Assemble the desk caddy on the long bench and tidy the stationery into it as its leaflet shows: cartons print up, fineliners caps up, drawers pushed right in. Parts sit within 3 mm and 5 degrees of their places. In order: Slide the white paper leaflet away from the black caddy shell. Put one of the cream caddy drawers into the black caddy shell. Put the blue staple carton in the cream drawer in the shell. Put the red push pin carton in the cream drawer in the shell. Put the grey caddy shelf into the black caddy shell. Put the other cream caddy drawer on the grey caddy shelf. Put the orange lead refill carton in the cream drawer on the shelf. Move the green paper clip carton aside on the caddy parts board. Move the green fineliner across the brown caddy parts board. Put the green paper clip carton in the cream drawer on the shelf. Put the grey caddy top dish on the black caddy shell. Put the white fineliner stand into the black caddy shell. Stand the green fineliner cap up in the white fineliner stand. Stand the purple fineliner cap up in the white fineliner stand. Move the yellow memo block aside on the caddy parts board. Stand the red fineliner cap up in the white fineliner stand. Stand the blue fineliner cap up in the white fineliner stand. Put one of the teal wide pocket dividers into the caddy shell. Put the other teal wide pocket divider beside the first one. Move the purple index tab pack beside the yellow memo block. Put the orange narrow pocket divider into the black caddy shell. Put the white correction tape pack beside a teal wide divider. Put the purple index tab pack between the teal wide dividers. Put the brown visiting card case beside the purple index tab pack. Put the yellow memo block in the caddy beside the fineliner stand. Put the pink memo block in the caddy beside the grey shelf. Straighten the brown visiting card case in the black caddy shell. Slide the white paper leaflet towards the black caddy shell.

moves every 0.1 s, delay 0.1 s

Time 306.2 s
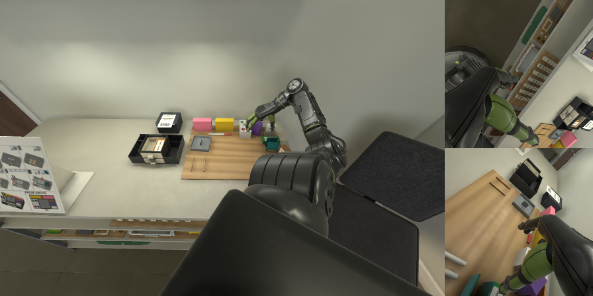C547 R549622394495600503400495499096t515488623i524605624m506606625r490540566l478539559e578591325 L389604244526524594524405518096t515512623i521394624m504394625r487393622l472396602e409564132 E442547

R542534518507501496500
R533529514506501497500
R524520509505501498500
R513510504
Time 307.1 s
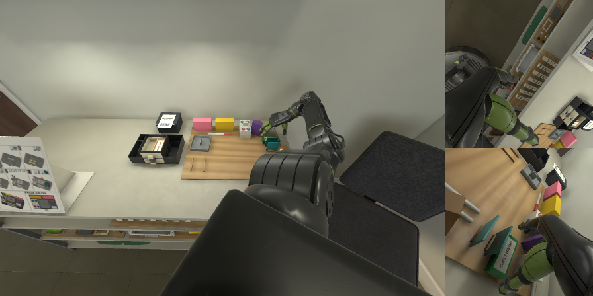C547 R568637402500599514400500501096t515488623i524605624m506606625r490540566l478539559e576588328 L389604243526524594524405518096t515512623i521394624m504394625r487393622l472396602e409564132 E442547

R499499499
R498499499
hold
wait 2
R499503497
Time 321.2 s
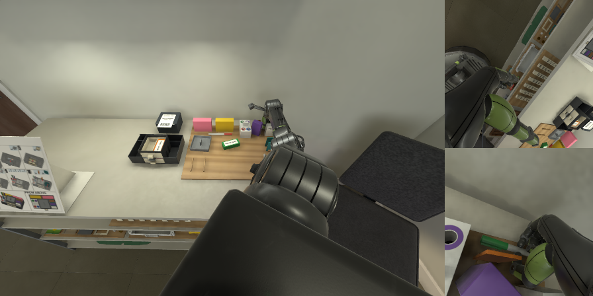C547 R564652434498600493532507595000t518535606i519557607m506543572r490540564l479539558e555596337 L389603243526524594524405518096t515512623i521394624m504394625r487393622l472396602e410564131 E442547

R500479499t500506498i501495498m500500497r500500497l501500497
R500478499m500500497
R500486499m500500497r500500497l500500498
Ri500494497m500500497r500500497l500500498
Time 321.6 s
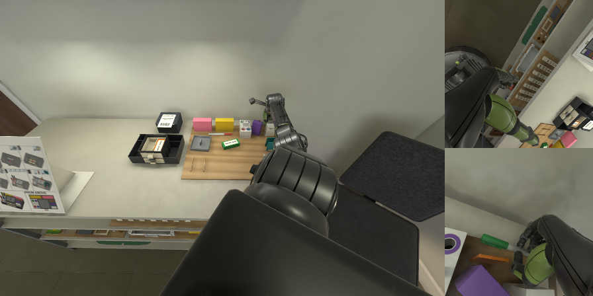C547 R564645434498600494532507595000t518536606i519557608m506543569r490540561l479539555e557595337 L389603243526524594524405518096t515512623i521394624m504394625r487393622l472396602e410564132 E442547

R500498499m500500497l500500498
hold
R500495498499500501500m500501497r500501498l500501498
R497482494496500503500
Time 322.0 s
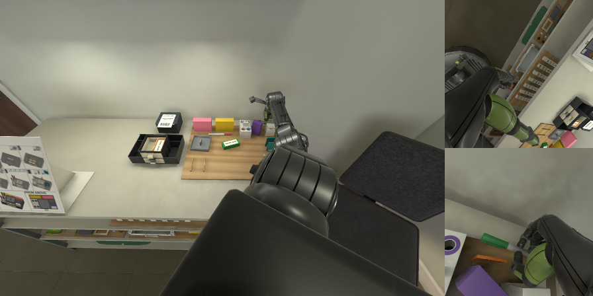C547 R564644434498600493532507595000t518536606i519556608m506543565r490540558l479539553e557595337 L389603243526524594524405518096t515512623i521394624m504394625r487393622l472396602e410564131 E442547

R493468488491500506500
R485461478486497509500m500501499r499501499l500501499e507484506
R478461471483495512500e506484506
R474472468482492514500
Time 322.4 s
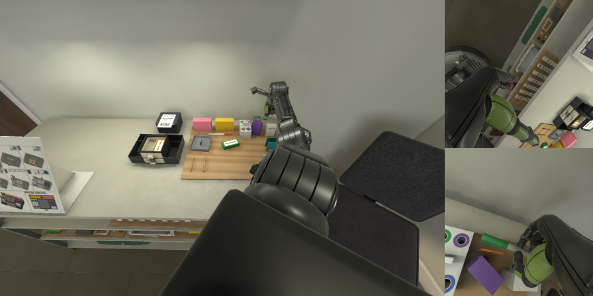C547 R560632428490598481529521593000t518536606i519556608m506544563r490541557l479540551e559591339 L389603243526524594524405518096t515512623i521394624m504394625r487393622l472396602e410564131 E442547

R471484467482490514500i501493497r500502499l500501500
R469490468482489514500
R468492469483488514500
R462493465486485513500
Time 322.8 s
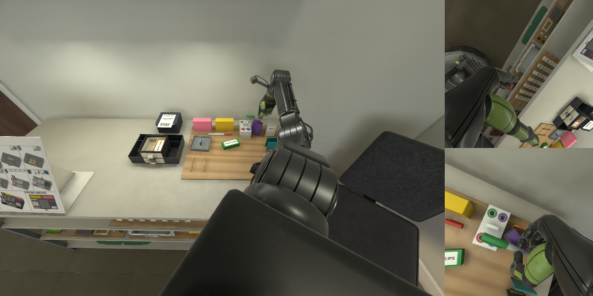C547 R547624414475586454510549587000t518536606i519556608m506545563r490543556l478542551e558588341 L389604243526524594524405518096t515512623i521394624m504394625r487393622l472396602e410564132 E442547

R456493461491483510500e499514492
R451494458497481506500e511514485
R449497456503482502500e519510482
R449501456508489496500e525505481
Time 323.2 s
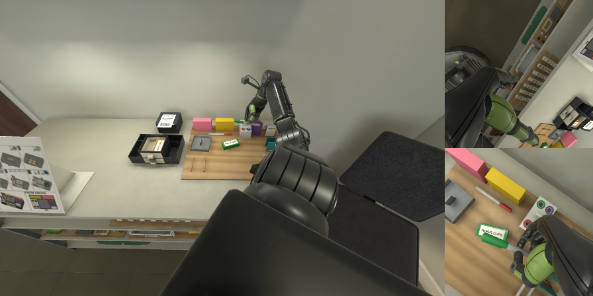C547 R526621395481576438479558578000t518536606i519556608m506545563r490543556l478542551e561594335 L389604243526524593524405518096t515512623i521394624m504394625r487393622l472396602e410564131 E442547

R454504458512497492500e527497484
R466507464513506491500e520500485
R478506471513514492500e510507486
R486505477512519494500e505510488
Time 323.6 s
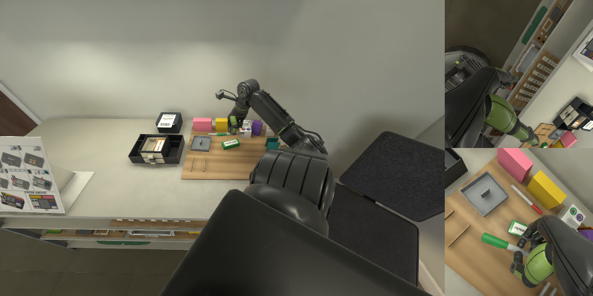C547 R510623381492587451483547586000t518536606i519556608m506545563r490543556l478542551e568594331 L389604244526524594524405518096t515512623i521394624m504394625r487393622l472396602e410564132 E442547

R490504481511520495500e502509491
R491504483511520494500e500502497
R490505484511520493500e502491506
R491511484511520494500e503482512
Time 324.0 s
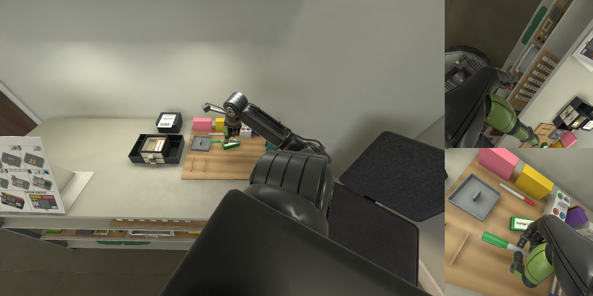C547 R505626373489595471514531594000t518536606i519556608m506545563r490543556l478542551e570597327 L389604244526524594524405518096t515512623i521394624m504394625r487393622l472396602e410564132 E442547

R494520484511520495500e499489510
R498532489510517496500e495504501
R500541495509514498500e493516493
R501540497506509499500e495517490
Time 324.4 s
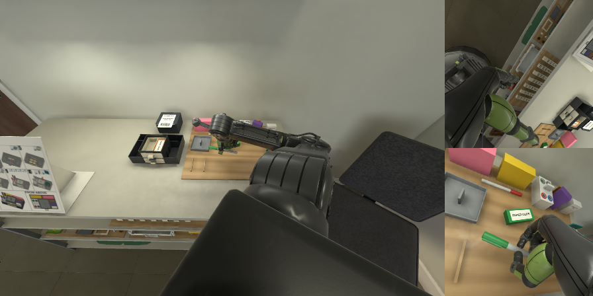C547 R502638368492599492545511589000t518536606i519556608m506545563r490543556l478542551e569596329 L389604244526524594524405518096t515512623i521394624m504394625r487393622l472396602e410564132 E442547

R500534498503504500500e497514491
R500526499
R500519498
R500509498
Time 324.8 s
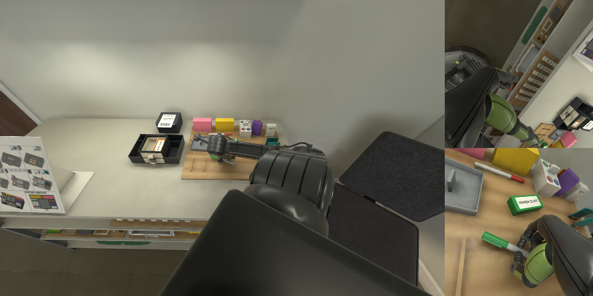C547 R502651367492600496550507586000t518536606i519556608m506545563r490543556l478542551e568600327 L389604244526524594524405518096t515512623i521394624m504394625r487393622l472396602e410564132 E442547

hold
R500499500
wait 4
R501499500t500504498i502493495
hold
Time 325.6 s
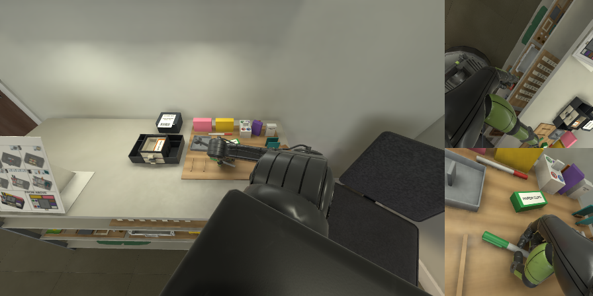C547 R502653367492600496550507586000t518536606i519556608m506545563r490543556l478542551e567601326 L389604244526524594524405518096t515512623i521394624m504394625r487393622l472396602e410564132 E442547

hold
hold
Rt500503499i500497498
Rt500501500i499500500
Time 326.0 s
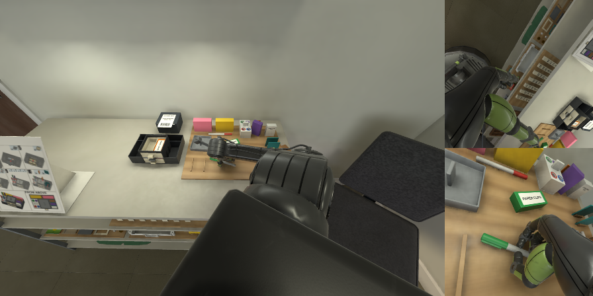C547 R502653367492600496550507586000t518535606i520555607m506545563r490543556l478542551e567601326 L389604244526524594524405518096t515512623i521394624m504394625r487393622l472396602e410564132 E442547

Rt500498500i500502500
Rt500495500i500504500
Rt500492501i500509500m500499503r500499502l500499501
Rt500495500i499508500m500499507r500497503l501497503
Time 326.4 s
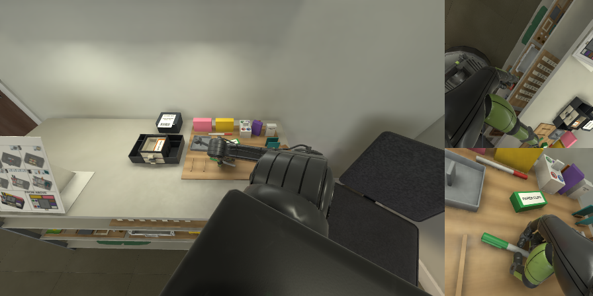C547 R502653367492600496550507586004t517533606i519558608m506545563r490543556l478542551e567601326 L389604244526524594524405518096t515512623i521394624m504394625r487393622l472396602e410564132 E442547

Rt500498500m500498507r500498506l500499504
Ri499501500m500499507r500499504l501499503
Rt500501500i499500500m500500505l500501504
Rr500500502l501499504
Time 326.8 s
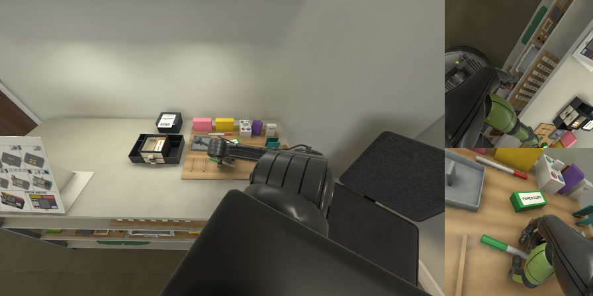C547 R502653367492600496550507586011t517528606i518565608m506543570r490541561l478540555e567601326 L389604244526524594524405518096t515512623i521394624m504394625r487393622l472396602e410564132 E442547

Rr500500502l501499504
Rm500500501r500500502
Rr500500502
R501495499r500500502
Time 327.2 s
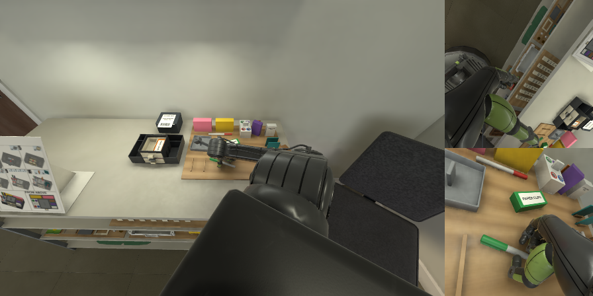C547 R502653367492600496550507586011t517529606i518565608m506543574r490540564l479539559e567601326 L389604244526524594524405518096t515512623i521394624m504394625r487393622l472396602e410564132 E442547

R501487499r500500502
R501480499
R500477499
R499482499
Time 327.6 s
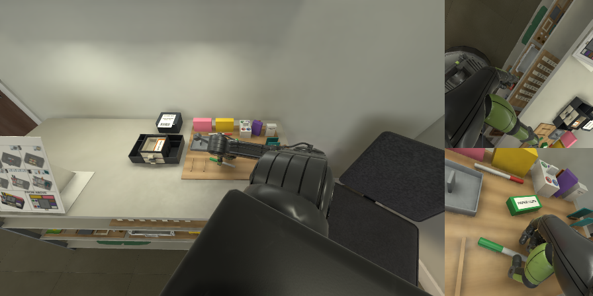C547 R502646367492600497550507586010t517529606i518565608m506543574r490540566l479539559e568599327 L389604244526524594524405518096t515512623i521394624m504394625r487393622l472396602e410564132 E442547

R499491500
hold
hold
hold
Rt500499501i500501502m500500501
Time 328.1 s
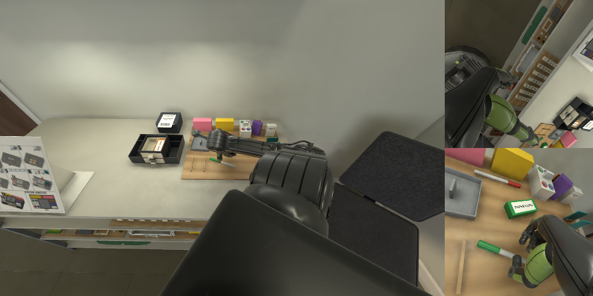C547 R502644367492600496550507586010t517529606i518565608m506543574r490540566l479539559e568598328 L389604244526524594524405518096t515512623i521394624m504394625r487393622l472396602e410564132 E442547

Rt501493509i499509511m500501510
Rt502482517i500523517m499515535
Rt500470516i503534513m499537547
Rt499470509i506529505m500558538
Rt498478501m501543517
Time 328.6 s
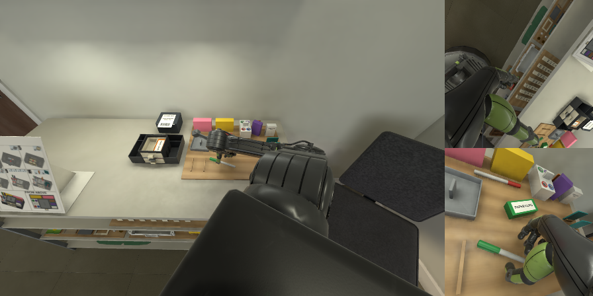C547 R502644367492600496550507586047t519511623i518590625m505556609r490540566l479539559e568598328 L389604244526524594524405518096t515512623i521394624m504394625r487393622l472396602e410564132 E442547

Rt497489498i504505499m501526501
Rt498494499m501511499
hold
hold
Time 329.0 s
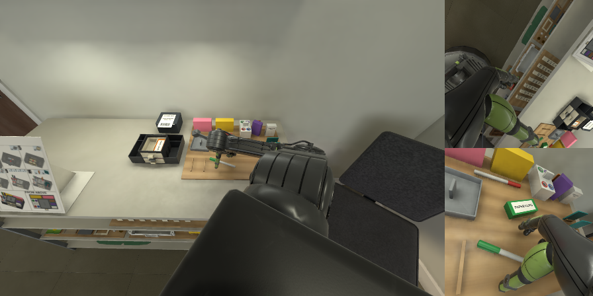C547 R502644367492600496550507586096t516489623i523605624m506603625r490540566l479539559e568598328 L389604244526524594524405518096t515512623i521394624m504394625r487393622l472396602e410564132 E442547

Rm500501500
R501496503500497499500t499511501i500485501m500488500 L505499507498502502500
R502489509499492496500t499516501 L512500521494506505500
R503485517499486493500t500515501i500487500m500488500e503476517 L519500537491510509500
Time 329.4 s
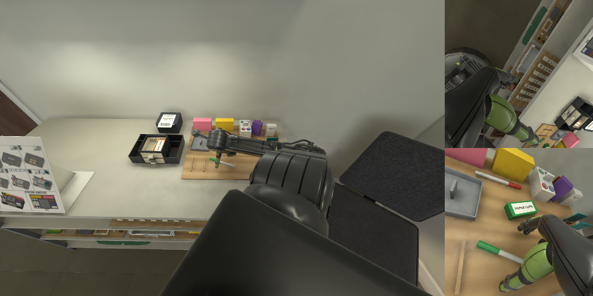C547 R502643368493600496547507588089t515494624i524596626m506599626r490540566l479539559e568598328 L390604246528527592527406519096t515512623i521394624m504394625r487393622l472396602e409565133 E442547

R502485523498480491500t500512500i500489500m500488500 L523500550488513512500
R501489526498476489500t500506500i500495500m500488500 L526500556488514512500
R499494527500474488500t500506500i500495500m500490500 L528501557491514510500e474510574
R499497526501474488500t500505500i500496500 L529503557495515506500e482506571
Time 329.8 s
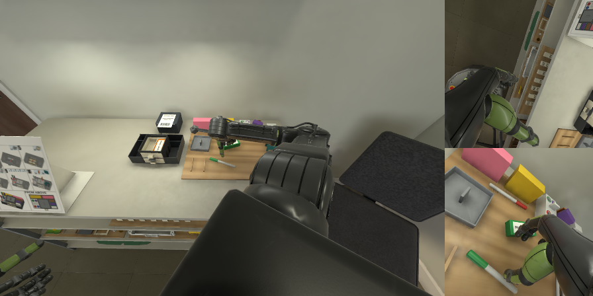C547 R504637378510599494518504598061t515508624i524584625m506584625r490540566l479539559e569586335 L402605267539547579547416527096t515512623i521394624m504394625r487393622l472396602e396573157 E442547

R500498524502475489500 L529504555498515502500e490505565
R500498520503478490500t500503500i500498500m500498500 L527505554500515500500
R501498515504481492500t501513499i500494500m500493499r500500498l500501498 L525504554500515499500
R502498511503484494500t500504500i500497500m500497500r500499500l500501500 L524505554501515495500
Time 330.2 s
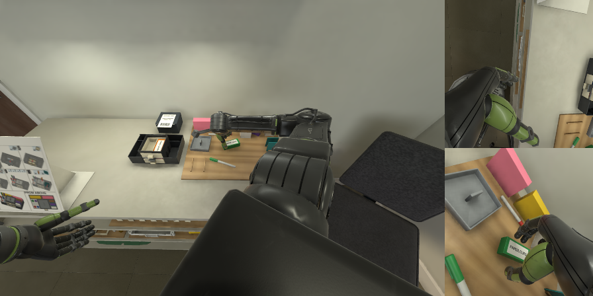C547 R504637389529596505479501598049t515515624i524580625m506579625r490540565l479539559e568575341 L416608295557551565555418516096t515512623i521394624m504394625r487393622l472396602e392577193 E442547

R502498508503488495500t500498500i500501500m500502500r500500501l500500501 L522505554504515489500
R501498505502493497500i500503500 L520505551505514486500
L519504545505512485500
L517503537505509487500
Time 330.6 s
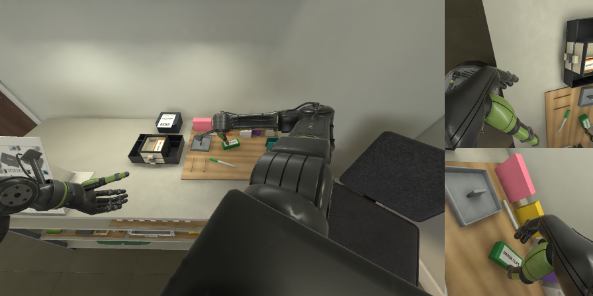C547 R505637392533594511467500595051t515514624i524580625m506580625r490540566l479539560e569572341 L425610315576537553543410503096t515512623i521394624m504394625r487393622l472396602e397580211 E442547

L514502527504507490500
L509501516502504493500
L504500506501501497500
hold
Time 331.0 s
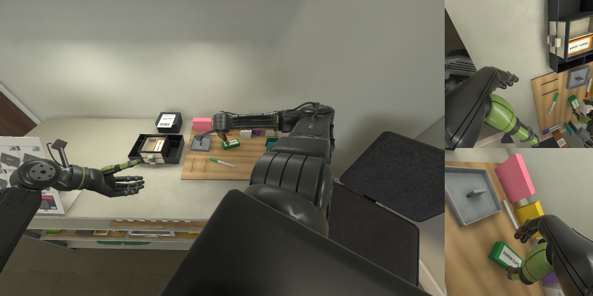C547 R504637392533594511468500595052t515513624i524580625m506580625r490540566l479539560e569572341 L431611325585525547530405496096t515512623i521394624m504394625r487393622l472396602e405582224 E442547

hold
hold
hold
L499499498
R501498498
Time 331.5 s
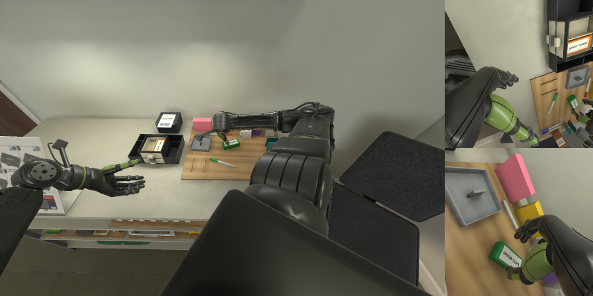C547 R504637392533594511468500595052t515513624i524580625m506580625r490540566l479539560e569572341 L431611326585524547530405496096t515512623i521394624m504394625r487393622l472396602e405583225 E442547

hold
hold
hold
R500509500
R501520501
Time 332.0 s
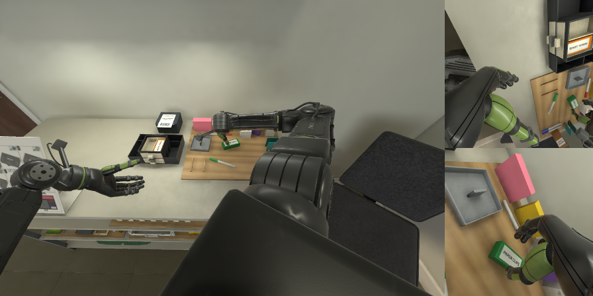C547 R505637392533594511468500595052t515513624i524580625m506580625r490540566l479539560e569572341 L431611325585524547530405496096t515512623i521394624m504394625r487393622l472396602e405583224 E442547

R501522500
R500518499501499501500
R500509498
R501502498500500500500
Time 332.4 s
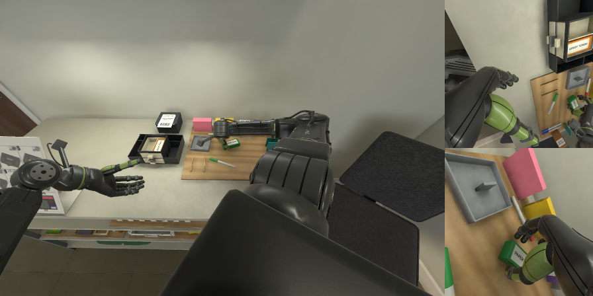C547 R505646392532594512467500594052t515513624i524580625m506581625r490540566l479539560e568578339 L430611325585524547530405496096t515512623i521394624m504394625r487393622l472396602e405583224 E442547

hold
hold
Rt500506500i500495500m500495500
hold
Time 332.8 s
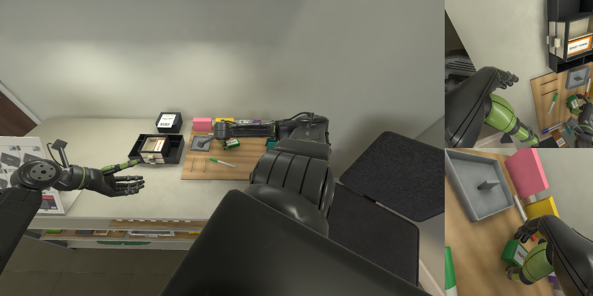C547 R505647392532594511467500594052t515513624i524580625m506580625r490540566l479539560e568579339 L430611325585524547530405496096t515512623i521394624m504394625r487393622l472396602e405583224 E442547

Rt500506500i500495500m500495500
Rt500504500i500495500m500495500
Rt500504500i500495500m500495500
Rt500504500i500495500m500495500
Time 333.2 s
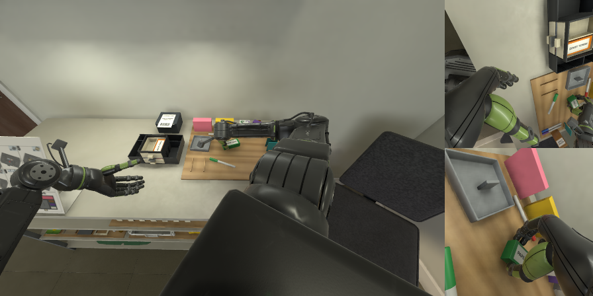C547 R505647392532594511467500594039t515520624i524573626m506573625r490540566l479539560e568579339 L430611325585524547530405496096t515512623i521394624m504394625r487393622l472396602e405583224 E442547

Rt500499500i500497500m500498500
Rt500508499i500496499m500497499r500500499l500500499
Rt501516496i499493498m500494497r500500497l500500497
Rt502523494i499491498m500491497l501500497
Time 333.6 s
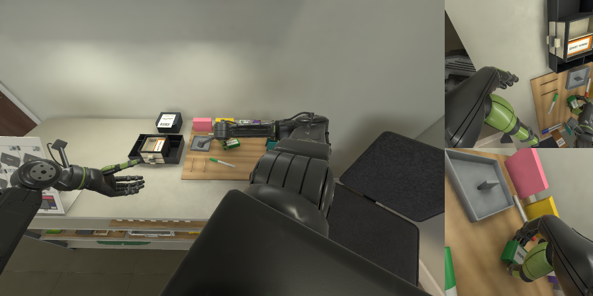C547 R505647392532594512467500594036t515520625i524571625m506571625r490540566l479539560e568579339 L431611325585524547530405496096t515512623i521394624m504394625r487393622l472396602e405583224 E442547

Ri499490498r500500497
Rt502521495i499488498m499489497r500500497l501501497
hold
Ri498488497r500500497l500500498
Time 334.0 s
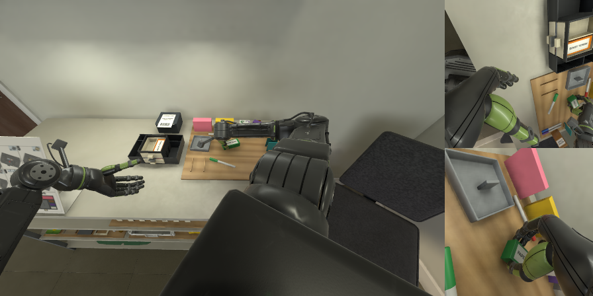C547 R505647392532594512467500594034t515522624i524571626m506571625r490540562l479540556e568579339 L431611325585524547530405496096t515512623i521394624m504394625r487393622l472396602e405583224 E442547

R500497498r500500497l500500498
R500489498
R500479499m500490497r500501497l500501498
R500474499e501478507
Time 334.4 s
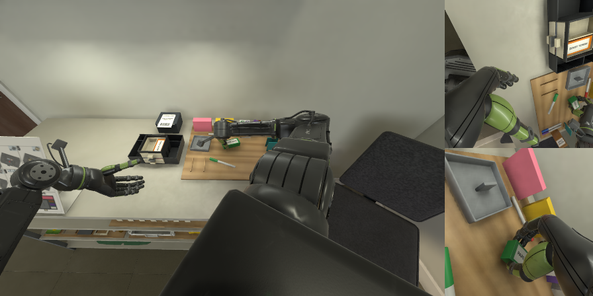C547 R505644392532594512467500594034t515522624i523570625m506570625r490540559l479540553e568578340 L431611325585524547530405496096t515512623i521394624m504394625r487393622l472396602e405583224 E442547

R500474499
R500483499r499501499l500501499
hold
hold
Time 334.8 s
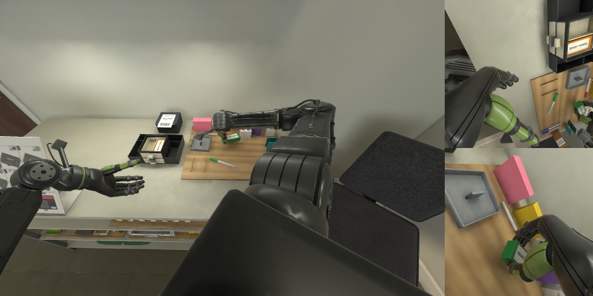C547 R504636393532594512467500594034t515522624i523570625m506571625r490541557l478541552e569570342 L431611325585524547530405495096t515512623i521394624m504394625r487393622l472396602e405583224 E442547

R502488499r500502499
R502479499
R502483498 L500498498
hold
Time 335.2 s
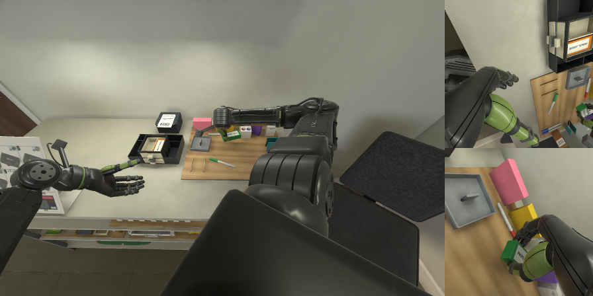C547 R505631393532594512467500594034t515522624i523570625m506571625r490543556l478542551e570568341 L431611325585524547530405496096t515512623i521394624m504394625r487393622l472396602e405583224 E442547

hold
hold
B501500500
B507504500
B518510501
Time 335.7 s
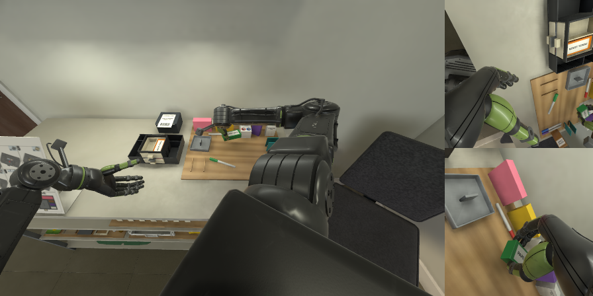C547 R505630393532594511467500594034t515522624i523570625m506571625r490543556l478542551e570569341 L430610325585524547530405496096t515512623i521394624m504394625r487393622l472396602e405583224 E442547

B530517502
B540523503
B547527504
B548527504
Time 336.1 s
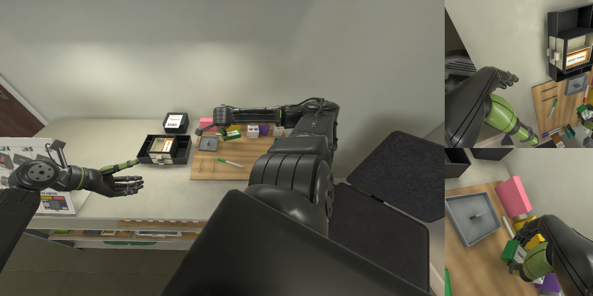C547 R504630392532594512467499594034t515522624i523570625m506571625r490543556l478542551e567568341 L429610325585525547530405495096t515512623i521394624m504394625r487393622l472396602e402583224 E442547

B545525503
B539522502
B529516502
B517509501
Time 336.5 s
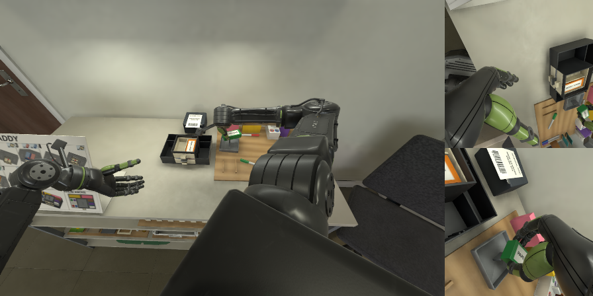C547 R506630393533594511467500594034t515522624i523570625m506571625r490543556l478542551e572569341 L431611325585524547529405496096t515512623i521394624m504394625r487393622l472396602e407583224 E442547

hold
R504498498
hold
Rt501522494i499489497
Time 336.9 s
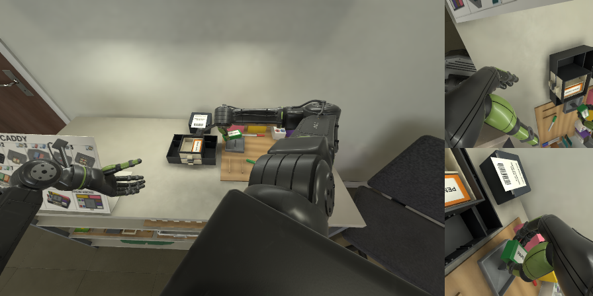C547 R505631392532594511467500594034t515522624i523570625m506571625r490543556l478542551e570569341 L431610325585525547530405495096t515512623i521394624m504394625r487393622l472396602e405583224 E442547

hold
hold
hold
hold
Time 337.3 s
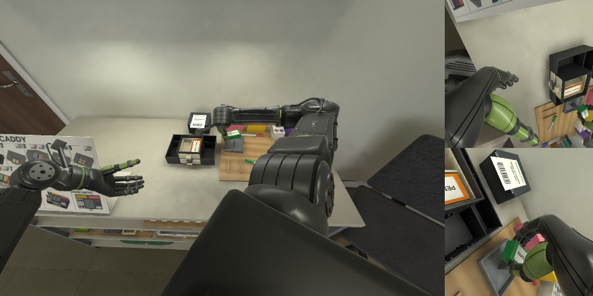C547 R505630392532594512467500594034t515522624i523570625m506571625r490543556l478542551e570568341 L430611325585524547530405496096t515512623i521394624m504394625r487393622l472396602e405583224 E442547

hold
hold
R494491496503496504500
R486483493506491508500
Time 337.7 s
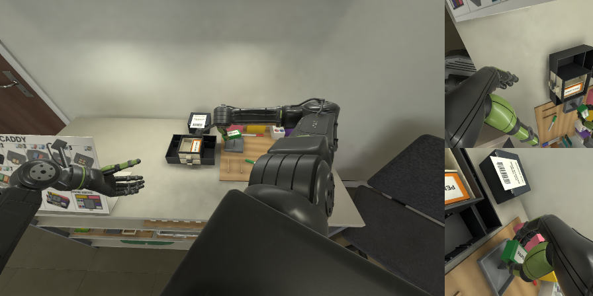C547 R505630392532594511467500594034t515522624i523570625m506571625r490543556l478542551e570569341 L430610325585524547530405496096t515512623i521394624m504394625r487393622l472396602e405583224 E442547

R481479490509488511500
R477478488514487513500
R473481486520487513500
R469486484523490511500
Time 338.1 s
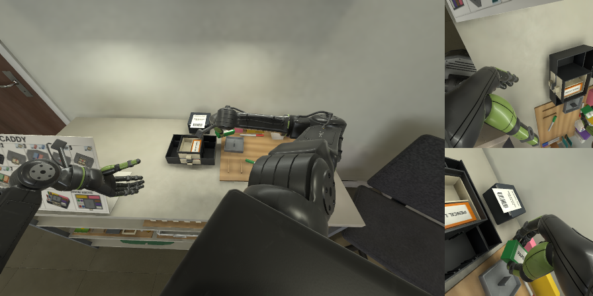C547 R496623390514595529453480586034t515522624i523570625m506571625r490543556l478542551e575577334 L430610325585524547530405495096t515512623i521394624m504394625r487393622l472396602e405583224 E442547

R467487482522497507500
R467484481520504505500e471530506
R468481482511507500500e458543503
R470481483496507492500e446543505
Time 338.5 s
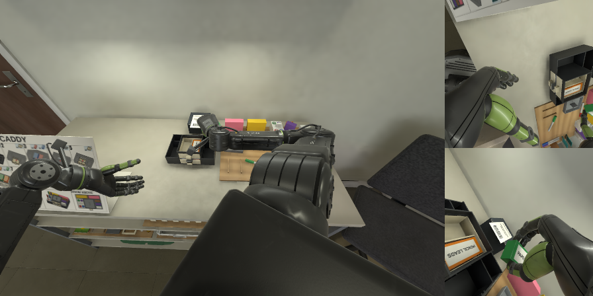C547 R480615383503580560454447572034t515522624i523570625m506571625r490543556l478542551e565594333 L430610326585524547530405496096t515512623i521394624m504394625r487393622l472396602e405583225 E442547

R474483486485500487500e448525510
R480486491480491487500
R485490494479485489500
R487492495479482491500
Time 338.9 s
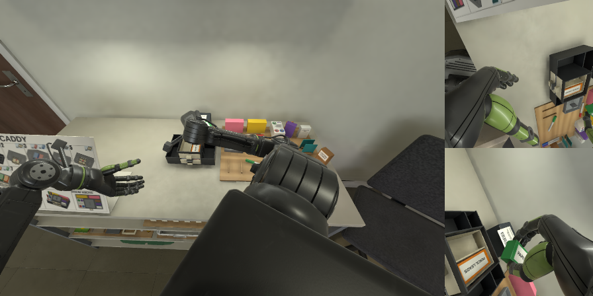C547 R470610378516590542443474578034t515522624i523570625m506571625r490543556l478542551e548598339 L431611326585524547530405496096t515512623i521394624m504394625r487393622l472396602e405583225 E442547

R488493495481479494500
R489495495485476497500
R490498494487474500500
R491501494488473503500
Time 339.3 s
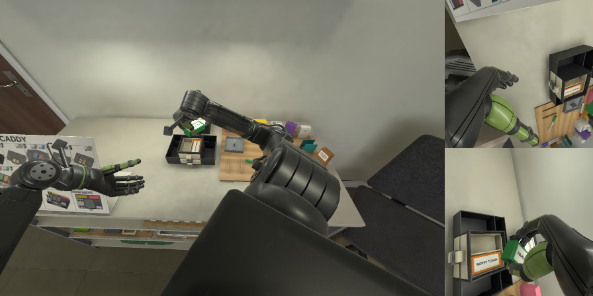C547 R465608375515596523421497562034t515522624i523570625m506571625r490543556l478542551e546593342 L431611325585524547530405496096t515512623i521394624m504394625r487393622l472396602e405583224 E442547

R491502495490474504500
R491501496491476504500
R492502496491478503500
R493504497493481502500
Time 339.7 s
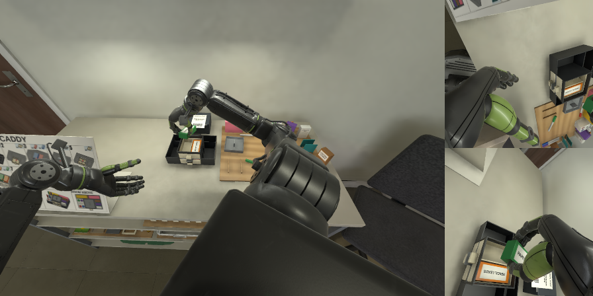C547 R460609373504599511404501526034t515522624i523570625m506571625r490543556l478542551e548591343 L431610325585524547530405496096t515512623i521394624m504394625r487393622l472396602e405583224 E442547

R495510497495486502500
R498517498497493501500
R501517499
R501508499
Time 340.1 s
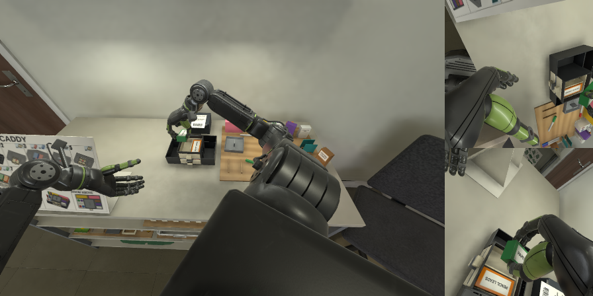C547 R458614372500600503400500505034t515522624i523570625m506571625r490543556l478542551e546593343 L431611325585524547530405496096t515512623i521394624m504394625r487393622l472396602e405583224 E442547

hold
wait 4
R500498498
hold
hold
